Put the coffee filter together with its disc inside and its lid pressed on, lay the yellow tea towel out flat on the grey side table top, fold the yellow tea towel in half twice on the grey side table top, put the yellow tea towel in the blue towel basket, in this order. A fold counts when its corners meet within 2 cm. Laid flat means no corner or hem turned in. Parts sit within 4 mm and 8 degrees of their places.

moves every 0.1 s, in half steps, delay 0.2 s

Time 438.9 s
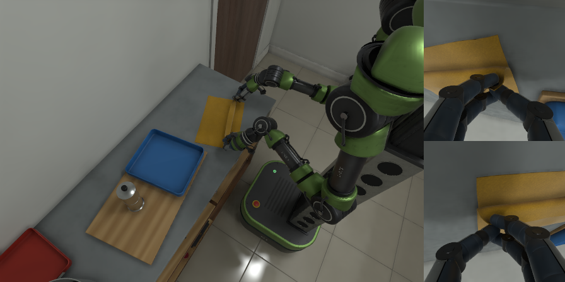C559 R540734457438577485501481402000t500499644i512503647m488499646e658691425 L527735391461581545441516421000t500502645i512497647m488501646e605686308

hold
L502500499
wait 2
R504500500 L504498498
R509500500 L506498495
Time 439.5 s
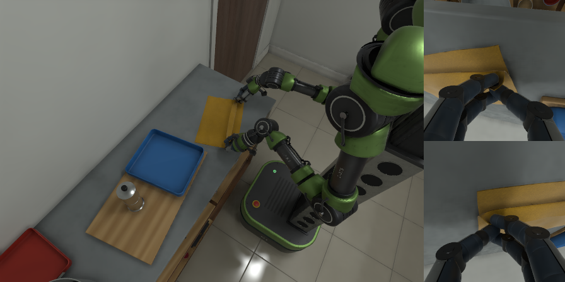C559 R542736457438577485500481402000t500499644i512503647m488499646e659690425 L528736391461581545441516421000t500502645i512497647m488501646e605685307

R513500501 L510500493
R520500500 L516502493
R522500501 L518502492
R524502500 L518502492
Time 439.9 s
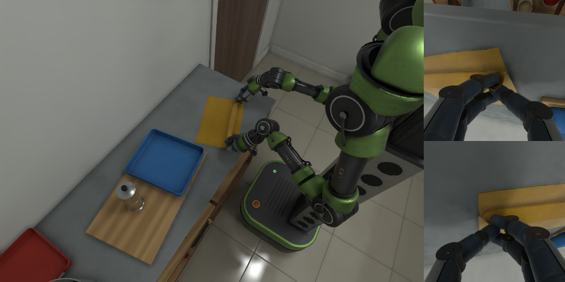C559 R543736457438577485501481402000t500499644i512503647m488499646e660690424 L529736390461581545441516421000t500502644i512497647m488501646e605685306

R523502498 L518504492
R523504498 L519504494t500476484
R517502499 L517504494
R511500500 L514502496
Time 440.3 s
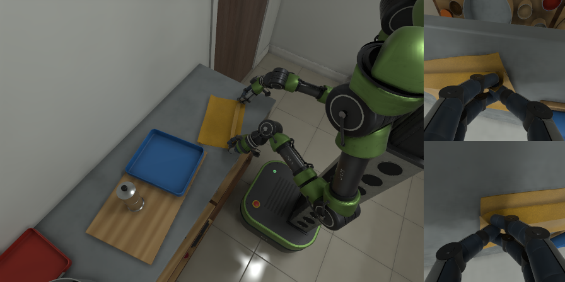C559 R547736457438577485501481402000t500499644i512503647m488499646e664690423 L532736389461581545441516421000t500502644i512497647m488501646e605684303

R507500501
hold
hold
L501500497
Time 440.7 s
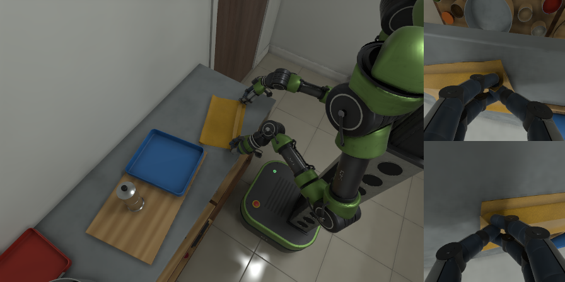C559 R548737456438577485501481402000t500499644i512503647m488499646e666689422 L534737389461581545441516421000t500502644i512497647m488501646e604684301

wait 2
R501496502
R499496503 L498498496
R498492505 L497496497
R494490507 L494494496
R493490510 L492492497
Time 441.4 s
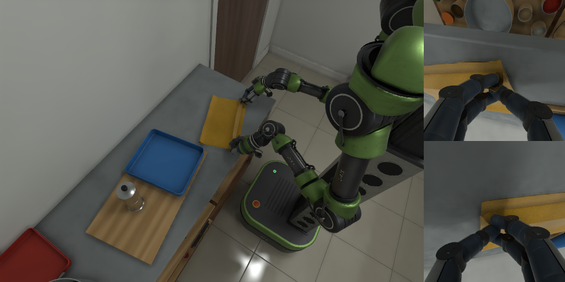C559 R548736457438577485501481402000t500499644i512504647m488499646e666689422 L534737389461581545441516421000t500502644i512497647m488501646e605683301

R493490510t500523485 L491490495
R497492508i500477487 L491490495
R498492505 L494492496
hold
